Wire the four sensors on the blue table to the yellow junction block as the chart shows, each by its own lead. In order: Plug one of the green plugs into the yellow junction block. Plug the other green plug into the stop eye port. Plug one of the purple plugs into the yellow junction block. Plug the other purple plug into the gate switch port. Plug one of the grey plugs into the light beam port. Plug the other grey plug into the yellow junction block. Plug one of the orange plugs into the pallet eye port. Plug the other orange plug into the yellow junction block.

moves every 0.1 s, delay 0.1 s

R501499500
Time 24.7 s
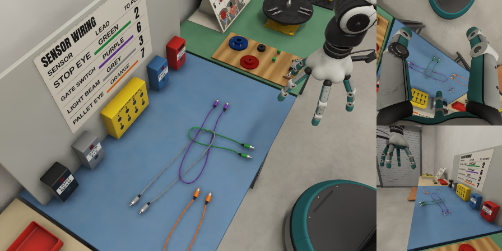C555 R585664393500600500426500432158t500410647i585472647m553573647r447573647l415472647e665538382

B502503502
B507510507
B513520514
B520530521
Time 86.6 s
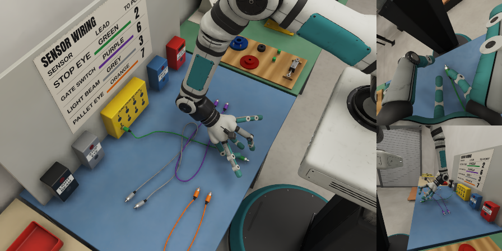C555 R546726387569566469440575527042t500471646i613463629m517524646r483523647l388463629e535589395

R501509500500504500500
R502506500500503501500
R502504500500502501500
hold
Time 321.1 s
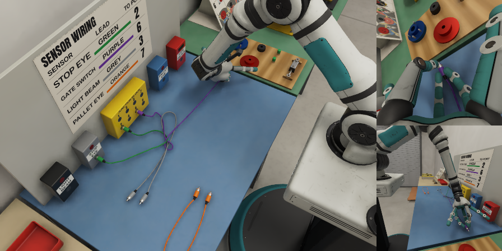C555 R539731485539565565467576444018t500484647i613464629m511513647r489513647l387463629e557604411

Rm479495490
Rr522495490
hold
Rm478496490r522495489
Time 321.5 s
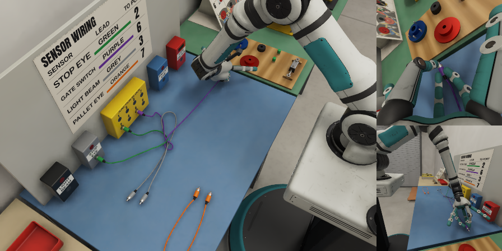C555 R539731486539565565467576444017t500484647i613464629m511513647r489513647l387463629e557604411

R501499500500498499500
R500499499501496499500r523495489
R498499499501494499500
R497498499501491498500m477496489
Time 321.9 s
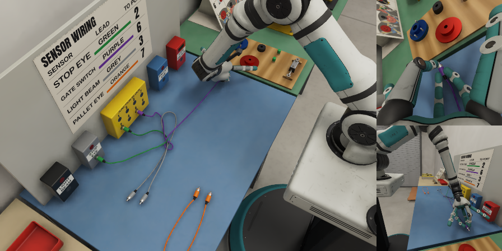C555 R538731485535564568472577442017t500484647i613464629m511513647r489513647l387463629e557603411

R496497499501489497500
R495497499501488497500r524496489
R495497499501488497500
R495497499501487498500
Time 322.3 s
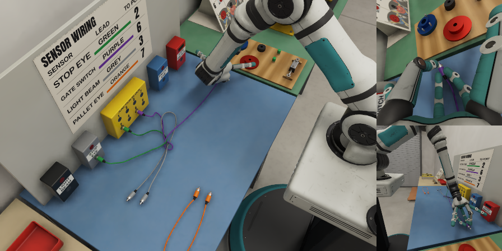C555 R535730485525561575487579440017t500484647i613464629m511513647r489513647l387463629e558602409

R495497499501487498500m476496489r525496488
R495497500501487498500
R494497500500487498500m476496488
R494497500500488498500
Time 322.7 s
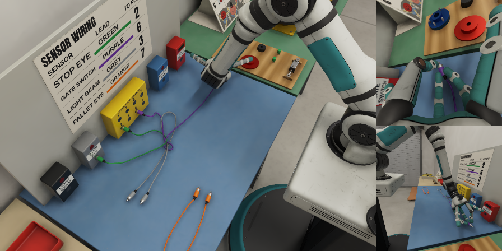C555 R531729485512560579501579439017t500484647i613464629m511513647r489513647l387463629e559600409

R494497500501488498500m475496488
R495497500500487498500r526496488
R494497501500487498500
R494497501500487498500m474496488
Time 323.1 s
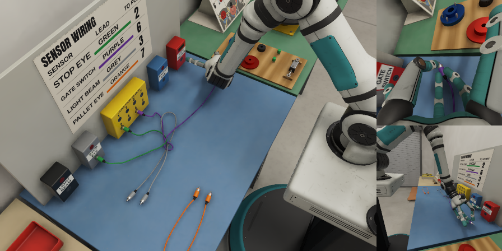C555 R529728485501560580513579441017t500484647i613464629m511513647r489513647l387463629e561598409

R493497500500487498500r526496487
R493497500500487498500r527496487
R493497500500487499500m474496487
R492497500500487499500m473496487
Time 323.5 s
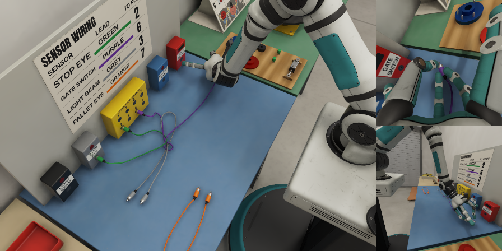C555 R524727485486560579528579445018t500484647i613464629m511513647r489513647l387463629e564596409

R492497501500487498500
R492497501501487498500
R491498501501487498500r528496487
R491498501500487498500r528496486
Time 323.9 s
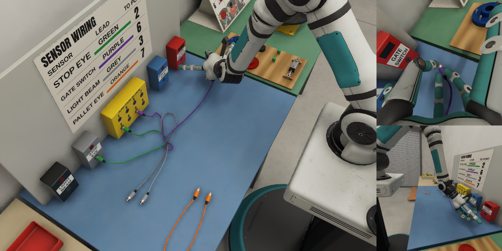C555 R520726486473560576541578452018t500484647i613464629m511513647r489513647l387463629e566595410

R491498502500488498500m472496486
R491498502500488498500
R491498502500487498500r529495486
R492498502501487498500
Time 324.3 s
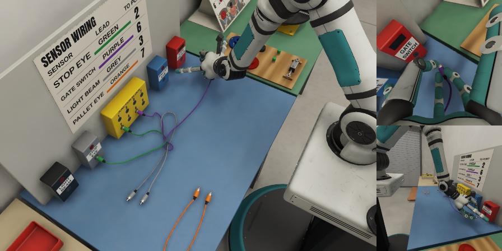C555 R515726486462561570552576461018t500484647i613464629m511513647r489513647l387463629e568595412

R493498502501487497500m471496486
R492499502501487497500
R492500502501488497500r530496485
R490500502501488497500m471495485
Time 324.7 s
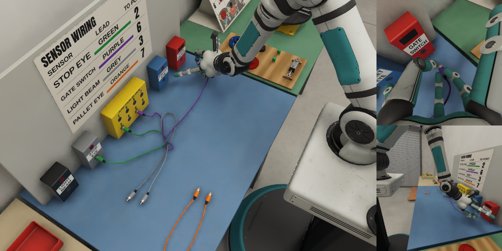C555 R511726487453562563561574473018t500484647i613464629m511513647r489513647l387463629e570595414

R488500503502487497500m470495485
R487499505502488497500
R486500506502491498500r530495484
R487500505502493499500
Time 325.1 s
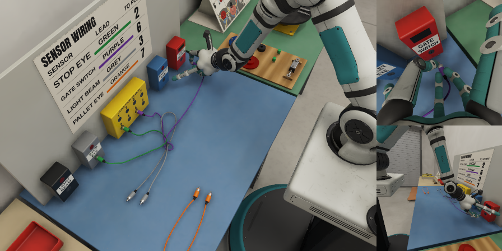C555 R504726489446562557568572485018t500484647i613464629m511513647r489513647l387463629e570597417

R491500504r531495484
R495499502501498500500m469495484
R498498501
Rr531495483
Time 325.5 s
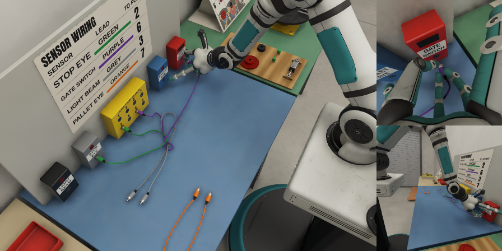C555 R502726490445562556568572488018t500484647i613464629m511513647r489513647l387463629e569598418

R501499500
hold
Rm468495483r532495483
hold
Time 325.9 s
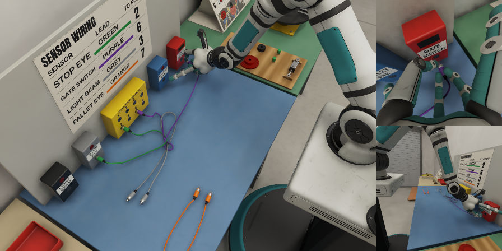C555 R502726490445561556568572488018t500484647i613464629m511513647r489513647l387463629e569598418

hold
R500499499
Rr532495482
Rm467494482r533495482
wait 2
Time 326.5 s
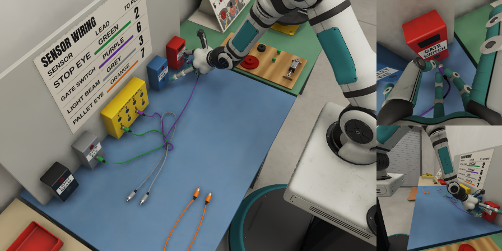C555 R502726490445561556568572488018t500484647i613464629m511513647r489513647l387463629e569598418

hold
R500499501
R498500503r534495481
R497500504m466494481
R496500504
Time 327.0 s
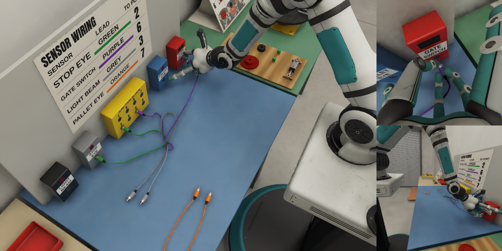C555 R501727490445562556568572488018t500484647i613464629m511513647r489513647l387463629e569599418

R496499503
R497499502
R497498502m465494481
R497498502r535496480
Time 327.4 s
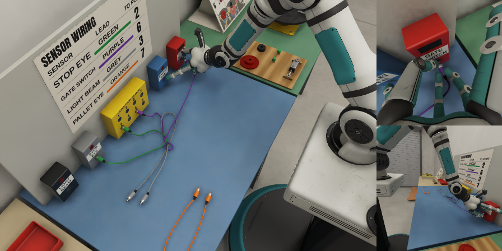C555 R499727492445562556568572488017t500484647i613464629m511513647r489513647l387463629e568600418

R498499502m465494480
R498499502
R498498502
R497497502m465493480
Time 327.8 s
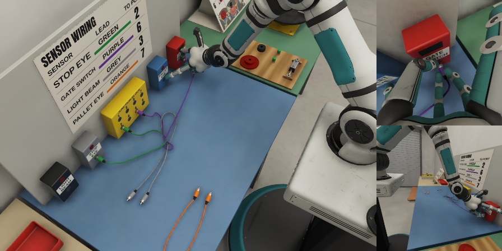C555 R498727492445562556568572488018t500484647i613464629m511514647r489513647l387463629e568600418

hold
Rm465493479r536494479
Rm465492479
R499498502
hold
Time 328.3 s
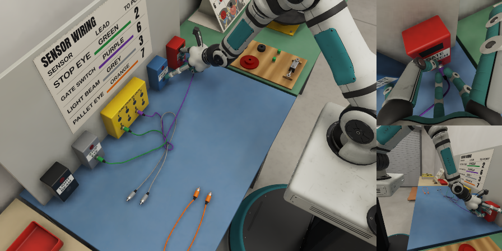C555 R498727493445562556568572487018t500484647i613464629m510514647r489514647l387463629e568600418

R498497502
R497497502m464492478r537493479
R496497503
R495497503m464491478r537493478
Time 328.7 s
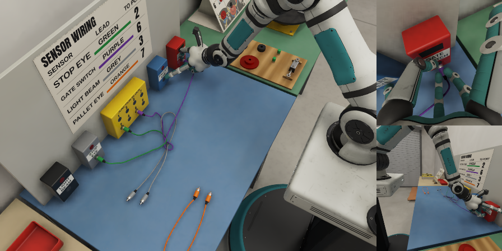C555 R498727493445562556569572487018t500484647i613464629m510514647r489514647l387463629e567600418

R495497503
R494497504m464491477r537492478
hold
R494497504m464490477
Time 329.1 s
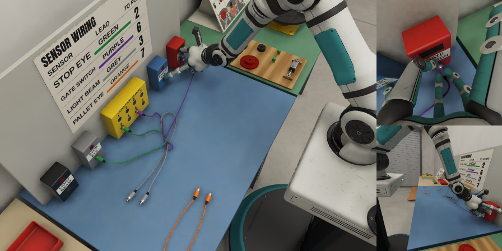C555 R498727493446563556569571487018t500484646i613464629m510514647r489514647l387463629e567601418

Rr537491477
hold
Rm464489476
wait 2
R494496505r538490476
Rt500499501m464488475
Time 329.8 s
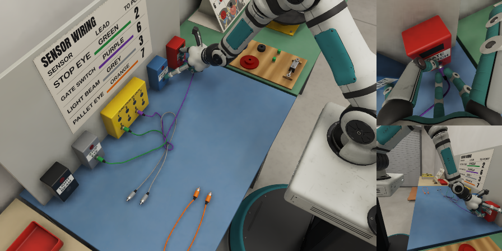C555 R498727493446563556569571487018t500484646i613464629m510515647r489514647l387463629e567601418

R493495505
hold
R493496505t500498501
R493497505m464487474r538489475
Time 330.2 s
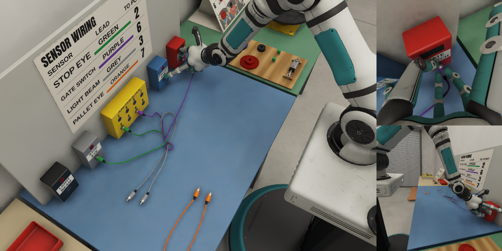C555 R497726493446563556569571487017t500486646i613464629m510515647r488513647l387464629e567600418

R493498505t500497501
hold
R492497505t500496501
Rm464486474r539489475
Rt500496502
Rr539488474
Rt500496502m464486473l501500500
Rt500495502m464485473
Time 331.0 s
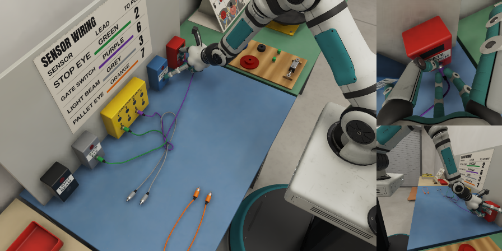C555 R497727493446563556569571487018t500485646i613464629m510514647r489513647l387464629e567601418

hold
R493497506502498502500t500495503r539487474l500499500
R493497506502498503500l499499499
R492497506502498504500t500494503m464484472r539487473l500500501
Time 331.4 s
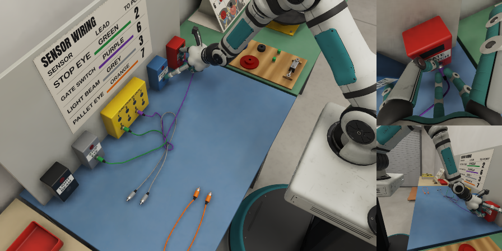C555 R497727493445562555569572488017t500485646i613464629m510514647r489513647l387463628e567601419

R492496506502498503500
R491496507502498503500
R490496507
R490495508t500493503
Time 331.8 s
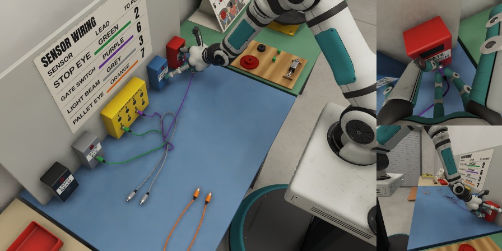C555 R497727493443562554568573489017t500485646i613464629m510515647r488513647l387463629e568601420

R489495508r539487472
Rm464483471
hold
Rt500492504r540486472
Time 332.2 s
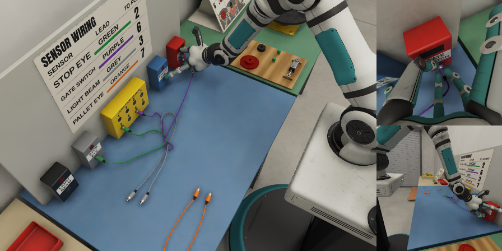C555 R497727493443562554568572489017t500485646i613464629m510515647r488513647l387463629e568601419

hold
R490496507t500491504
R495498505t500488505
R497498503t500487506
